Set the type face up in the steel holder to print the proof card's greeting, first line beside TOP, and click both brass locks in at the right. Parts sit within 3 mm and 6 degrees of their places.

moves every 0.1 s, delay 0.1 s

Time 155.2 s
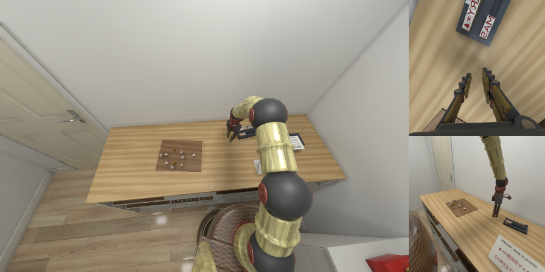C557 R547727394500600501569500427028e549582320

R440499471500477501500
R440498471500477501500
R440498470499477501500
R440498471499477501500
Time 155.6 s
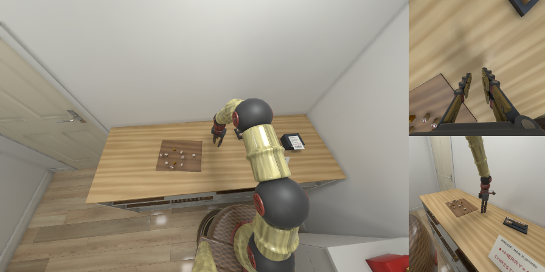C557 R521727382500600501589500455028e534577314

R441499471500477501500
R442500471500477501500
R449500475500480501500
R459500479499484501500
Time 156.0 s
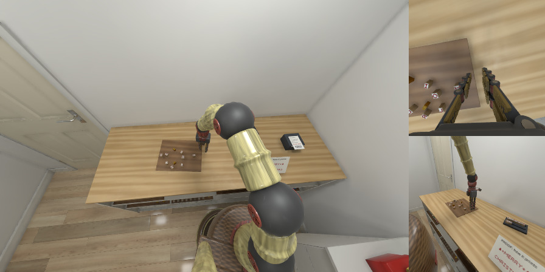C557 R496727370500600501599500488028e520575309

R472500486499489501500
R486499493500494501500
R495498497500498501500
hold
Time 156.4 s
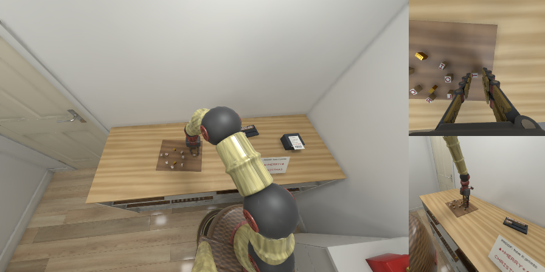C557 R483728364501600500600499506028e513576306

hold
hold
hold
hold
R500499499
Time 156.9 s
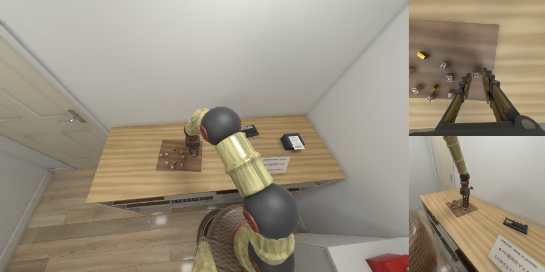C557 R482728364500600500600500507028e513576306

hold
hold
hold
R499500500
R497503501500501500500
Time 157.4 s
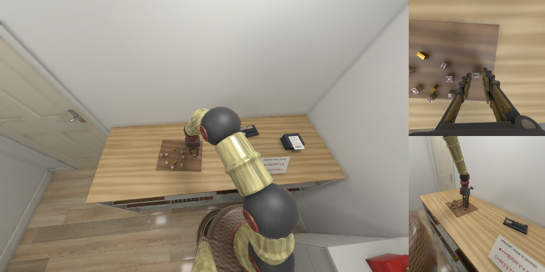C557 R482728364500600500600500506028e512576306

R497507501
R499510499
R501510498
R501507499500500500485
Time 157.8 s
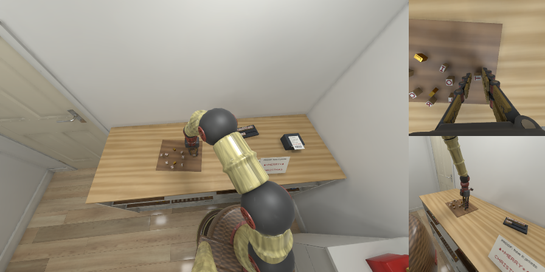C557 R481732364500600500600500506028e511579307

R501504499
R501502499
R501500499
hold
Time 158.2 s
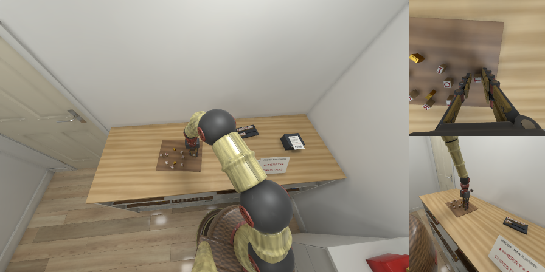C557 R481735365500600499600500506026e511581308

hold
hold
hold
R500498499501500500493
R500498499501500500504
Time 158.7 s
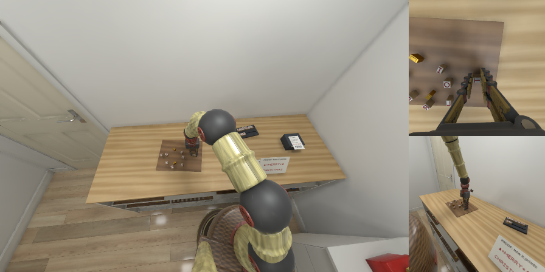C557 R481735365500600500600500506019e511581309

R501498498
hold
R501497499
R501495499
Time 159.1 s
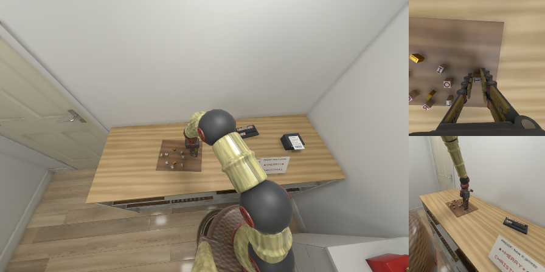C557 R481735364500600500600500506019e511581308

R501490499
R501483499
R505478501500502500500
R513477504500504500500
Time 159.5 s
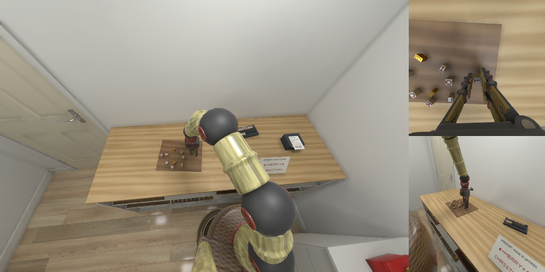C557 R481730365500600501600500505019e511578307

R526482509499508500500
R540488516499514500500
R551495521500518500500
R558497525500520500500
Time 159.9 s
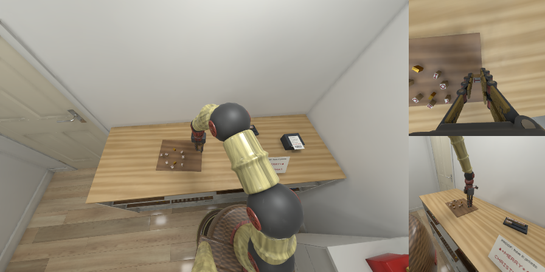C557 R494724370500600500599500489019e519574308

R562498526500521500500
R562498526501522499500
R562498526501522499500
R562498526501521499500
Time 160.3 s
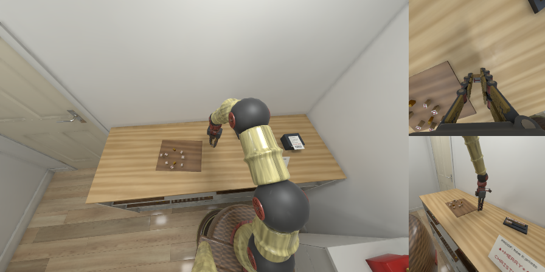C557 R520724382499600500591501458019e533575313

R562499526500521499500
R562499525500522499500
R563498527501522499500
R563498526501522499500
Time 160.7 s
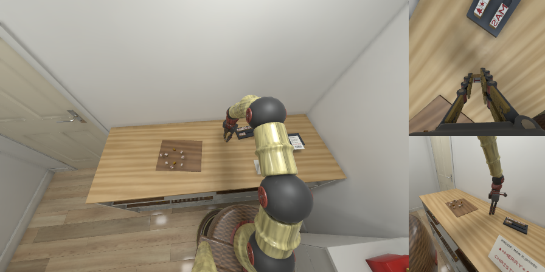C557 R547724393499600499573501432019e547579318

R562498526500522499500
R562498526500522499500
R559500525501520499500
R555502523501519499500
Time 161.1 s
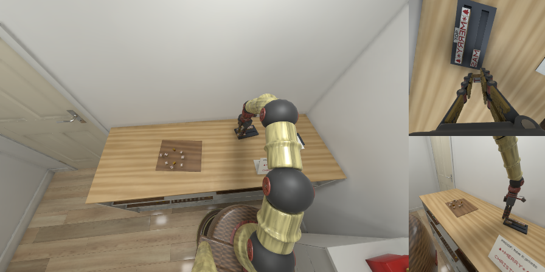C557 R573724405499600499547500412019e561586324

R544505518501515499500
R530508512501510499500
R516509506501506499500
R506508502
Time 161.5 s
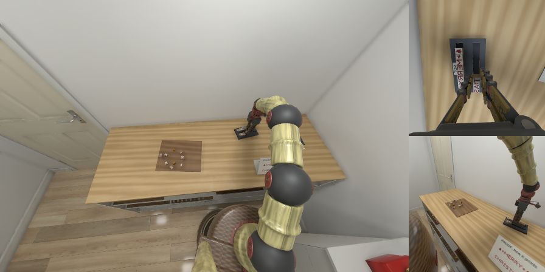C557 R589728412499600500528500404019e571596327

R502505499
R500503498500500499500
hold
R500499499
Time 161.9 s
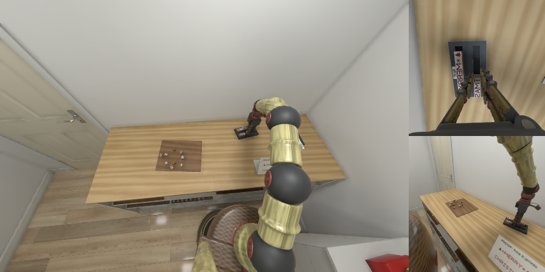C557 R590730413500600500527500404019e572598329

hold
hold
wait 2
R501501497502500501500
R501504497504500502500
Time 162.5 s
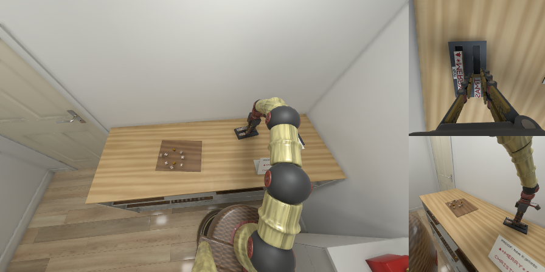C557 R590730413500600500527500404019e572599329

R501505497505500502500
R501504497506500501500
R501503497504499501500
R500502498502497501500
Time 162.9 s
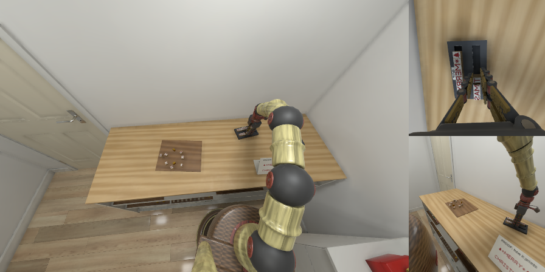C557 R591733412498600508527508404019e573597327

hold
R499500498500498500500
R498500497
R496500497
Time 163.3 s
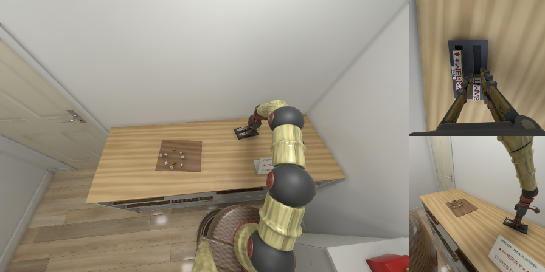C557 R590734412497600509530509405019e573597327

R494500496499500500500
R493499497497501499500
R494500498495502499500
R497502499493502498500
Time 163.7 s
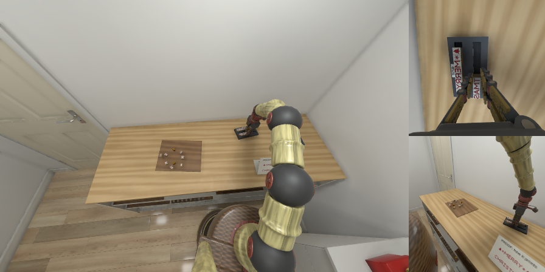C557 R588734412498600506529506405019e572597327

R499501500495502499500
hold
hold
R500500498500500500500
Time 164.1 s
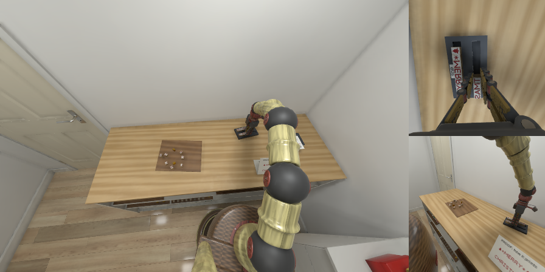C557 R588734412500600500527500404019e571601329

hold
hold
R501498499
hold
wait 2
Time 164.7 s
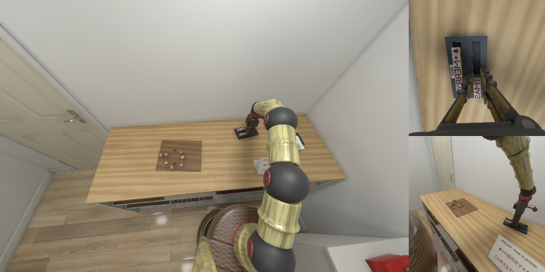C557 R588734412500600500527500404019e571601330

R500498498500500500514
R500498498500500500509
hold
hold
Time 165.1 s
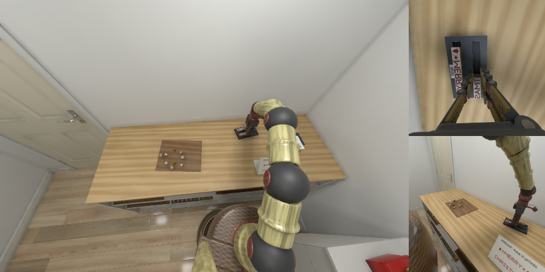C557 R588734412500600500527500404019e571601329

hold
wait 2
R500498499
hold
R499493498
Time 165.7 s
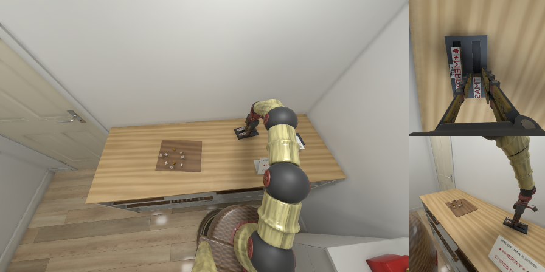C557 R588734412500600500527500404028e571601329

R499487498
R494483497
R486483494
R472487490500502500500
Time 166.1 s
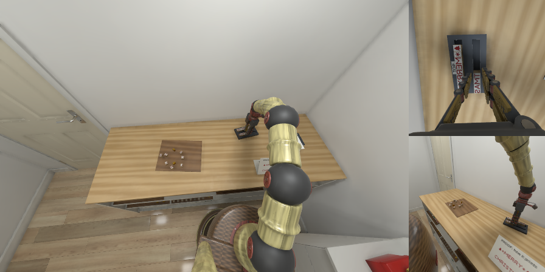C557 R586730411500600500527500404028e570597328

R459492486500503500500
R448496482500503500500
R443497481500503500500
R441498480500503500500
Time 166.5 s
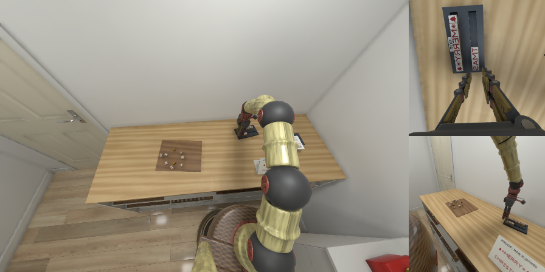C557 R567727405500600500523500403028e561590325

R441498480500503501500
R441498480499503501500
R441498481499503501500
R440498481500503501500
